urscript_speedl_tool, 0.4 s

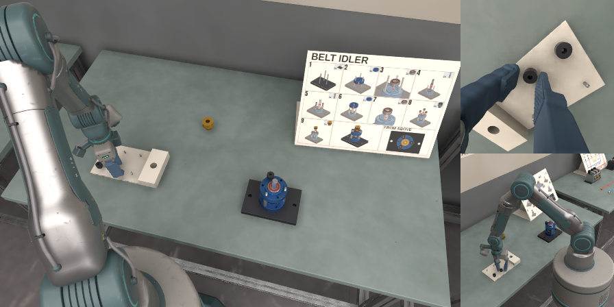R -389 912 581, 0 100 -1, -32 1 95, 28. Base. Camera 938, -3 83 56, 100 3 0

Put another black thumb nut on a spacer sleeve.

speedl(in_tool([-0.001, -0.003, 0.002, 0.00, 0.00, 0.00]), a=5)
rq_move(176)
set_base([0.000, 0.000, 0.000])
